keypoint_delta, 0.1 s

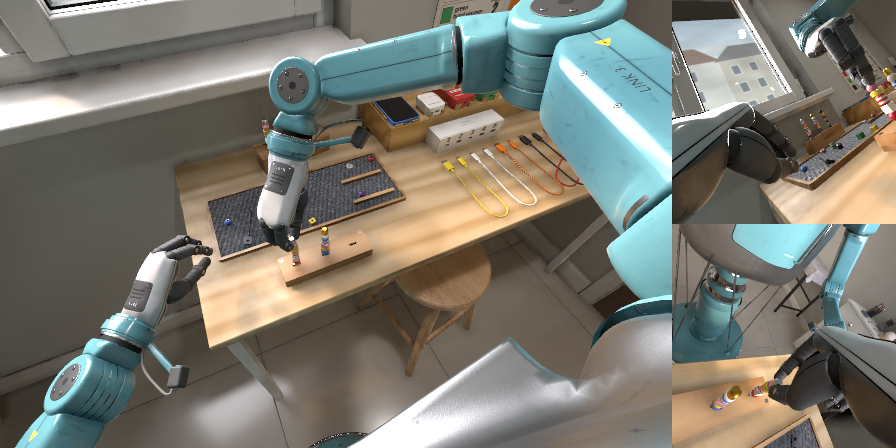R -71 424 288, 2 100 0, -42 0 -91, 0, tips 14 35 124, 17 57 125, 7 44 66. L -223 468 280, 32 59 74, 0 79 -62, 2, tips 15 -38 124, 21 -55 125, 4 -56 125. Base. Camera 523, 0 80 60, 100 0 0

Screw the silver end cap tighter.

R500500499503500498498500502t502504499i499496499m500500498 L500500500500496503500503497t500500500i500500500m500500500 B500500500
